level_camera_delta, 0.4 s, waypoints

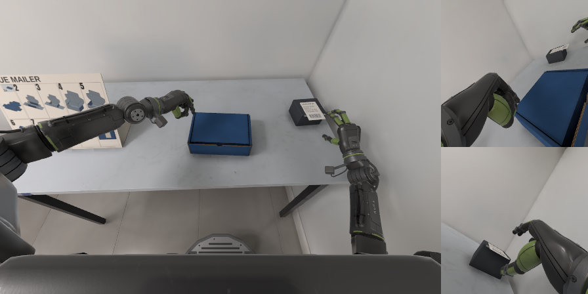R 430 505 455, -9 44 90, -4 -90 44, 84, tips 15 -2 125, 23 95 127, 6 99 125, -10 40 66, -22 39 60. L -110 463 487, 42 87 27, -54 48 -69, 0, tips 21 -45 80, 17 -48 124, 6 -43 75, -10 -40 66, -23 -38 60. Base. Head 0 55. Camera 1419, 0 82 57, 100 0 0

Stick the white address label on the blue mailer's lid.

R496525536500500500463t500522500i501485499m500481500r500500500l500500500 L500500500t500500500i500500500m500500501r500500500l500500501 B500500500
